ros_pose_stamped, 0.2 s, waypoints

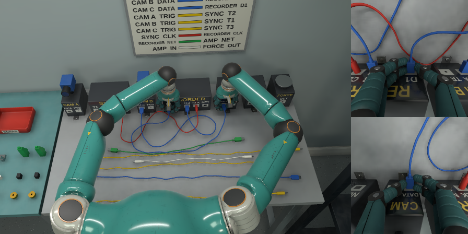R 617 -287 831, 10 0 -100, -5 100 0, 11, tips 0 -13 145, 12 15 146, -12 14 146. L 619 -49 828, 9 0 -100, 6 100 1, 11, tips 0 17 145, 12 -12 146, -12 -11 146. Base. Camera -200 -72 1913, 58 0 -81, -4 -100 -3
right_pose: {position: {x: 0.6166, y: -0.2872, z: 0.8310}, orientation: {x: -0.025, y: 0.999, z: 0.001, w: 0.048}}
right_gripper: {position: 0.0111}
right_thumb: {thumb_x: 0.0000, thumb_y: -0.0134, thumb_z: 0.1450}
right_index: {index_x: 0.0115, index_y: 0.0151, index_z: 0.1462}
right_middle: {middle_x: -0.0115, middle_y: 0.0144, middle_z: 0.1463}
left_pose: {position: {x: 0.6188, y: -0.0487, z: 0.8280}, orientation: {x: 0.032, y: 0.998, z: 0.001, w: 0.047}}
left_gripper: {position: 0.0112}
left_thumb: {thumb_x: 0.0000, thumb_y: 0.0171, thumb_z: 0.1448}
left_index: {index_x: 0.0115, index_y: -0.0117, index_z: 0.1460}
left_middle: {middle_x: -0.0115, middle_y: -0.0107, middle_z: 0.1462}
base: {forward: 0.0000, left: 0.0000, turn_left: 0.000}

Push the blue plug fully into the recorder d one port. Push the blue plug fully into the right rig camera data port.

right_pose: {position: {x: 0.6217, y: -0.2872, z: 0.8311}, orientation: {x: -0.022, y: 0.998, z: 0.001, w: 0.053}}
right_gripper: {position: 0.0001}
right_thumb: {thumb_x: 0.0000, thumb_y: 0.0071, thumb_z: 0.1349}
right_index: {index_x: 0.0115, index_y: -0.0009, index_z: 0.1396}
right_middle: {middle_x: -0.0115, middle_y: -0.0017, middle_z: 0.1394}
left_pose: {position: {x: 0.6237, y: -0.0473, z: 0.8280}, orientation: {x: 0.029, y: 0.998, z: 0.001, w: 0.054}}
left_gripper: {position: 0.0000}
left_thumb: {thumb_x: 0.0000, thumb_y: -0.0028, thumb_z: 0.1354}
left_index: {index_x: 0.0115, index_y: 0.0037, index_z: 0.1393}
left_middle: {middle_x: -0.0115, middle_y: 0.0047, middle_z: 0.1388}
